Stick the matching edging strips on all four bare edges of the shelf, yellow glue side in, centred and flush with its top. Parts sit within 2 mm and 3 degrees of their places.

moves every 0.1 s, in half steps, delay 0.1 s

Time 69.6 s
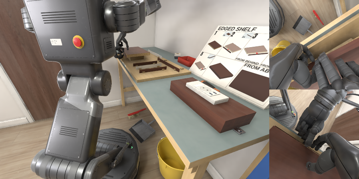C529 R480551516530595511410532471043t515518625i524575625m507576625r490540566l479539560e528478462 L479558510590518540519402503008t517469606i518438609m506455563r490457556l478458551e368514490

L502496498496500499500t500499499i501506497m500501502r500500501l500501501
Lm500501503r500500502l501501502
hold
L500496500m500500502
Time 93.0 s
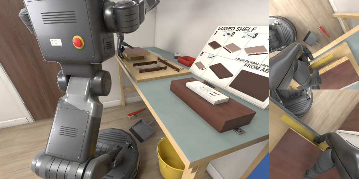C529 R487556506562576521428565477096t515488623i524604625m506607625r490540566l479539560e527472461 L446542523588537531535407511017t517476606i517430608m507457574r490459566l478461560e346478481

R522502430
R522500430
R520500430m501503499
R521500432
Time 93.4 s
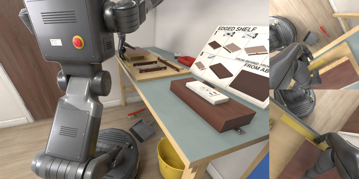C529 R491556492562576521428565477096t515488623i524604625m506607626r490540566l479539560e536468455 L446542523588537531535407511017t517476606i517430608m507457574r490459566l478461560e346478481

R521502432
R521500434m501502500
R520500439
R516500448
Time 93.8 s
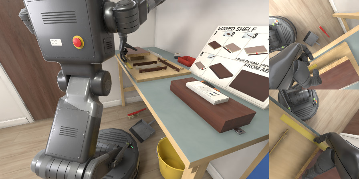C529 R495556480562576521428565477096t515488623i524604625m507607625r490540566l479539560e542466450 L446542523588537531535407511017t517476606i517430608m507457574r490459566l478461560e346478481

R513500454
R511500463
R510500471
R508500480m501502499
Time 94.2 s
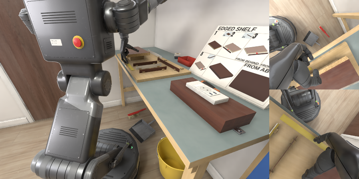C529 R497556473562576521428565477096t515488623i524604625m507607625r490540566l479539560e545465447 L446542523588537531535407511017t517476606i517430608m507457574r490459566l478461560e346478481

R505500487
R502500491
Rm500502500
hold
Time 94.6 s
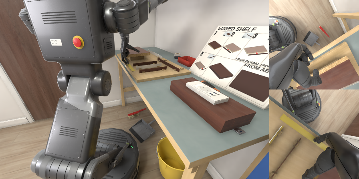C529 R498556471562576521428565477096t515488623i524604625m507607625r490540566l479539560e545465447 L446542523588537531535407511017t517476606i517430608m507457574r490459566l478461560e346478481

Rm499501500
hold
R502494498
R502486498
R502478498
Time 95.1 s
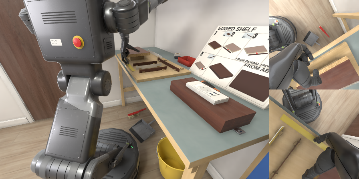C529 R498555471562576521428565476096t515488623i524604625m506608625r490540566l479539560e545464446 L446542523588537531535407511017t517476606i517430608m507457574r490459566l478461560e346478481

R499474496
R499480496
R500488498m500499501
hold
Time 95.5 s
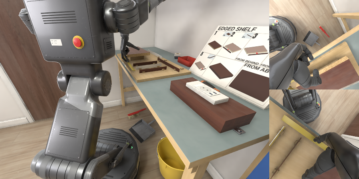C529 R498552471562576521428565476096t515488623i524604625m506608625r490540566l479539560e546462445 L446542523588537531535407511017t517476606i517430608m507457574r490459566l478461560e346478481

hold
Rm500499500
hold
Ri499502499m500498500
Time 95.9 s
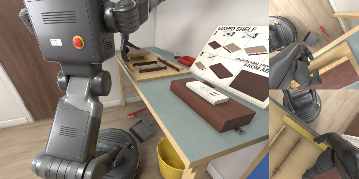C529 R498552471562576521428565476096t515488623i524604625m506606626r490540566l479539560e546462445 L446542523588537531535407511017t517476606i517430608m507457574r490459566l478461560e346478481

Ri497502499m499482498
Ri494502499m499453483
Ri493503499m499444460
Ri496502499m501460454
